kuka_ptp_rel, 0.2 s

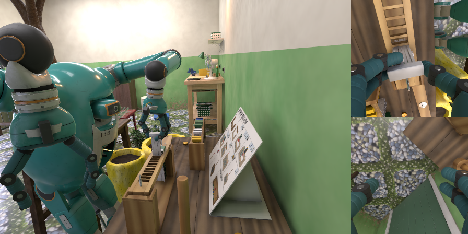R joints 81 123 -64 121 113 -84 -28, 310 -462 294, 0 0 -100, 68 74 0, 84, tips 0 -51 145, 12 50 147, -12 50 147. L joints 115 31 -81 101 -71 84 -96, 350 -50 234, -13 3 -99, -98 14 14, 26, tips 0 22 144, 12 -16 144, -12 -27 146. Torso joints 455. Base. Camera 589 -726 504, -21 94 -28, 98 20 -6

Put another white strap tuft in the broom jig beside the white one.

R: GRIP(84.1)
L: PTP_REL {A1 -1.37, A2 -0.42, A3 -1.01, A4 0.18, A5 -1.62, A6 -1.12, A7 0.06}
L: GRIP(11.1)
